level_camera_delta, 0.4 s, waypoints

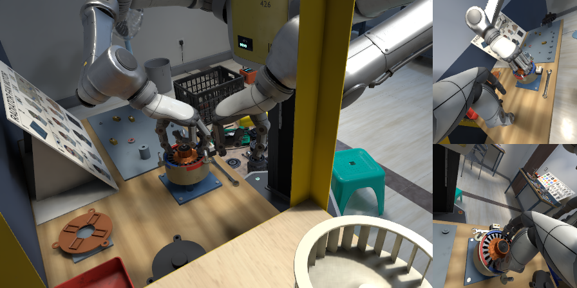R -111 453 658, -1 100 1, 100 1 -3, 54, tips 13 15 134, 26 86 135, 6 86 135, -11 43 71. L 11 387 539, 0 100 0, 98 0 -19, 31, tips 13 -18 134, 16 -83 135, 7 -47 80, -11 -44 71. Base. Camera 553, -5 56 82, 100 8 0

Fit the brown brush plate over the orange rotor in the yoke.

R499458503500507499499t500501500i500500500m500500500r500500499 L500500500500500500499t500500500i500500500m499501500r500501499
